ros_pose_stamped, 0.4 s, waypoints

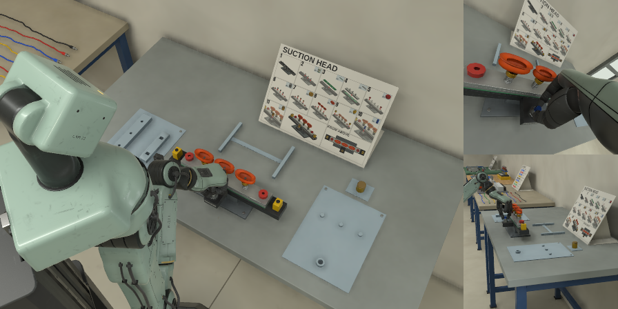R 350 246 106, 6 -1 -100, 100 2 6, 3, tips 19 41 149, 21 73 150, 8 54 76, -14 52 68. Base. Camera 104 -464 1326, 24 54 -81, 89 -45 -4
pose: {position: {x: 0.3498, y: 0.2458, z: 0.1060}, orientation: {x: 0.701, y: 0.713, z: 0.018, w: 0.022}}
gripper: {position: 0.0030}
thumb: {thumb_x: 0.0190, thumb_y: 0.0412, thumb_z: 0.1489}
index: {index_x: 0.0213, index_y: 0.0726, index_z: 0.1500}
middle: {middle_x: 0.0084, middle_y: 0.0538, middle_z: 0.0757}
ring: {ring_x: -0.0136, ring_y: 0.0522, ring_z: 0.0676}
base: {forward: 0.0000, left: 0.0000, turn_left: 0.000}

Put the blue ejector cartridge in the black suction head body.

pose: {position: {x: 0.3537, y: 0.2436, z: 0.1394}, orientation: {x: 0.699, y: 0.714, z: 0.018, w: 0.022}}
gripper: {position: 0.0104}
thumb: {thumb_x: 0.0189, thumb_y: 0.0350, thumb_z: 0.1483}
index: {index_x: 0.0201, index_y: 0.0776, index_z: 0.1495}
middle: {middle_x: 0.0084, middle_y: 0.0538, middle_z: 0.0777}
ring: {ring_x: -0.0136, ring_y: 0.0507, ring_z: 0.0711}
